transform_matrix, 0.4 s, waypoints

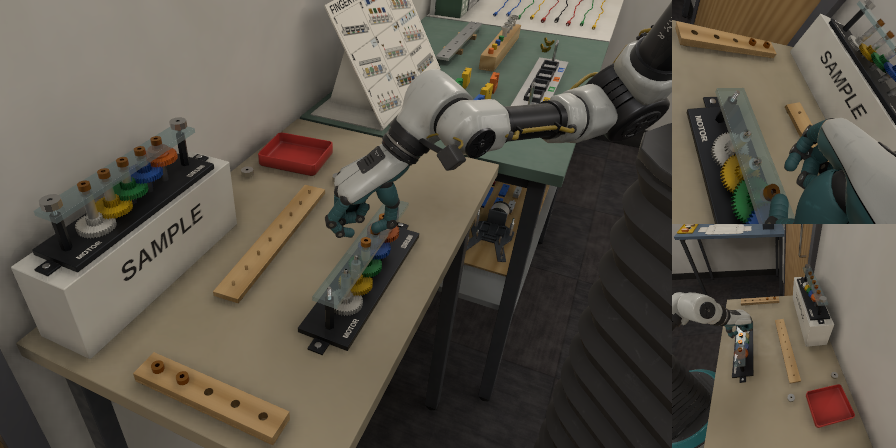R 373 -336 90, -1 0 -100, 100 -4 -1, 14, tips 17 27 106, 17 67 108, 6 43 74, -10 41 66, -21 39 59. Base. Camera 605 302 608, -23 -77 -59, -96 28 0
matrix: 0.042 0.999 -0.006 0.373 0.999 -0.042 -0.002 -0.336 -0.002 -0.006 -1.000 0.090; gripper: 0.014; thumb: 0.017 0.027 0.106; index: 0.017 0.067 0.108; middle: 0.006 0.043 0.074; ring: -0.010 0.041 0.066; little: -0.021 0.039 0.059
base: 0.000 0.000 0.000

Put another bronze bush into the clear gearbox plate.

matrix: 0.034 0.999 -0.002 0.521 0.999 -0.034 -0.001 -0.269 -0.001 -0.002 -1.000 0.104; thumb: 0.017 0.026 0.107; middle: 0.006 0.043 0.075
